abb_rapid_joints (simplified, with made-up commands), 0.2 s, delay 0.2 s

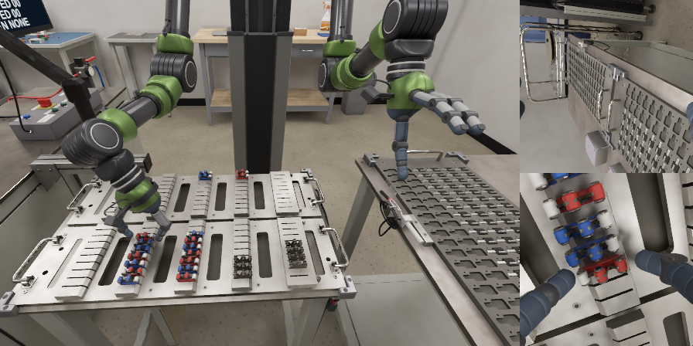R joints 14 20 71 32 -90 89, 592 -309 44, -1 -14 -99, -23 -96 14, 69, tips 0 -34 146, 12 31 147, -12 74 147. L joints 0 14 113 0 -106 0, 671 221 303, 88 0 -47, -47 0 -88, 126, tips 0 75 145, 12 -74 147, -12 -74 147. Torso joints 694. Base. Camera 987 -71 512, -79 6 -61, 6 100 2
T_ROB_R: MoveAbsJ [14.1,20.4,70.7,31.9,-90.0,89.0], v10, fine, tool0;
T_ROB_R: g_MoveTo 69.0;
T_ROB_R: Set_thumb [0.0,-33.8,145.9];
T_ROB_R: Set_index [11.5,30.8,146.5];
T_ROB_R: Set_middle [-11.5,73.7,146.7];
T_ROB_L: MoveAbsJ [0.0,14.3,113.5,0.2,-105.6,0.2], v10, fine, tool0;
T_ROB_L: g_MoveTo 126.1;
T_ROB_L: Set_thumb [0.0,75.2,145.4];
T_ROB_L: Set_index [11.5,-74.0,146.6];
T_ROB_L: Set_middle [-11.5,-74.0,146.6];
Set_torso [693.6];
Set_base [0.0,0.0,0.0];

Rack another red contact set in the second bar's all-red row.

T_ROB_R: MoveAbsJ [14.1,20.4,70.8,31.9,-90.0,89.0], v10, fine, tool0;
T_ROB_R: g_MoveTo 59.2;
T_ROB_R: Set_thumb [0.0,-26.8,145.9];
T_ROB_R: Set_index [11.5,24.8,148.5];
T_ROB_R: Set_middle [-11.5,73.6,146.8];
T_ROB_L: Set_index [11.5,-74.1,146.5];
T_ROB_L: Set_middle [-11.5,-74.1,146.5];
Set_base [0.1,0.0,0.0];
